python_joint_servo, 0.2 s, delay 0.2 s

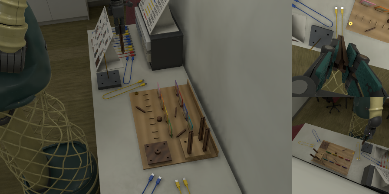R joints 158 -11 23 117 1 -39 31, 590 29 1257, 0 -1 -100, -10 -99 1, 17. Torso joints 837. Base. Camera 367 -1327 2068, 17 70 -70, 96 -29 -5
arm.servo_j([2.756, -0.199, 0.409, 2.039, 0.010, -0.672, 0.545])
arm.gripper.move(0.017)
torso.move(0.837)
base.move(0.000, 0.000, 0.000)

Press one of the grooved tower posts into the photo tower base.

arm.servo_j([2.736, -0.169, 0.623, 1.977, -0.160, -0.746, 0.853])
arm.gripper.move(0.000)
